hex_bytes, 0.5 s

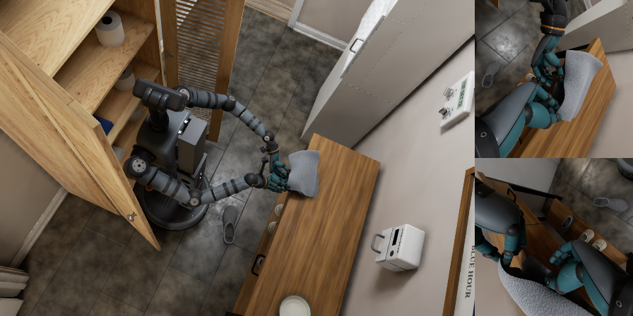R 466 1609 573, 78 0 -62, -36 82 -44, 29, tips 15 25 124, 21 69 125, 4 69 125, -12 69 121, -28 71 109. L 438 1534 506, 95 19 -26, 0 -82 -58, 2, tips 15 -35 126, 22 -53 126, 4 -52 127, -13 -48 123, -28 -49 109. Camera 2402, 12 92 38, 99 -13 0

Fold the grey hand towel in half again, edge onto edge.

81D7BA89080480B803DDF80A88F7DD8007B27ED8007CE7F38007D88017FF7DB801800800800800800800FFF800800800800800800800800800800800800800800800
